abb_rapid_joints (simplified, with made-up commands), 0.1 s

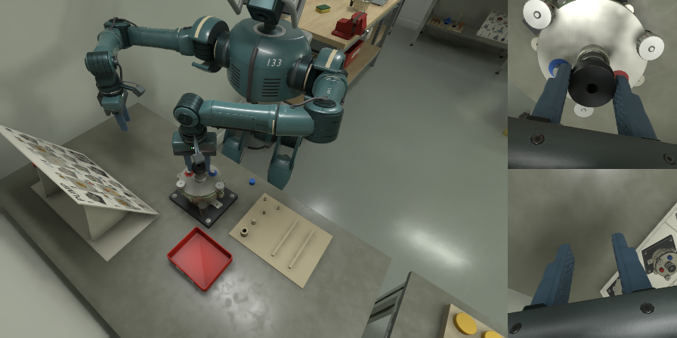R joints 90 73 -79 114 -86 99 97, 395 -340 171, 1 0 -100, 83 56 1, 38. L joints 105 11 -98 87 -75 86 -77, 444 -19 176, -1 -1 -100, 47 -88 0, 40. Torso joints 409. Base. Camera 834 307 777, -59 -23 -77, -43 90 6
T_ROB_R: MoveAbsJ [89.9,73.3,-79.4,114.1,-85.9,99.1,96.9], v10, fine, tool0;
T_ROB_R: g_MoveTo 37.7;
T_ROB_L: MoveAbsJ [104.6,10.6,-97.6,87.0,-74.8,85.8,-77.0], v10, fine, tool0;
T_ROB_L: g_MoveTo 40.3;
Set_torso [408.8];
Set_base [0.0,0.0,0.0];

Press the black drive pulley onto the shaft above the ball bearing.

T_ROB_L: MoveAbsJ [104.1,10.7,-98.0,87.2,-75.3,85.3,-76.9], v40, fine, tool0;
T_ROB_L: g_MoveTo 30.8;
Set_base [-0.1,0.1,0.0];
